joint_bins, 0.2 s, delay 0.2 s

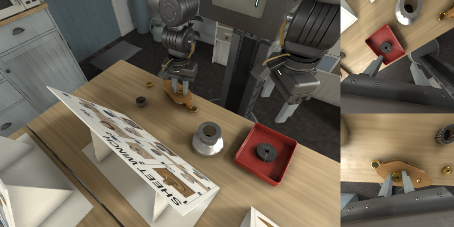R joints 100 -3 -105 98 -73 8 167, 449 19 57, 0 0 -100, 41 -91 0, 26. L joints 129 48 -121 131 -73 19 131, 411 319 173, 0 0 -100, -61 -79 1, 76. Torso joints 722. Base. Camera 795 387 546, -39 -50 -78, -73 68 -8

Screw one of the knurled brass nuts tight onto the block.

130 127 125 128 131 130 106 101 128 128 128 128 128 128 128 176 128 128 128 128
